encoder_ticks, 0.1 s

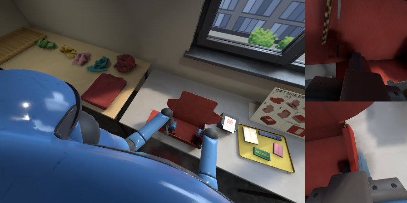R joints -5 -4 91 -2 -71 5, 470 -187 785, 28 0 -96, 1 -100 0, 13. L joints -20 2 85 19 -86 19, 405 20 790, -8 -31 -95, 1 -95 31, 0. Torso joints 750. Base. Camera 89 30 1662, 48 23 -85, 43 -90 0
1992,2008,3082,2030,1239,2101,13,1818,2075,3013,2260,1074,2261,0,750,0,0,2048

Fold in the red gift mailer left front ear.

1994,2016,3057,2034,1249,2098,0,1808,2076,3012,2256,1068,2270,0,749,0,0,2048
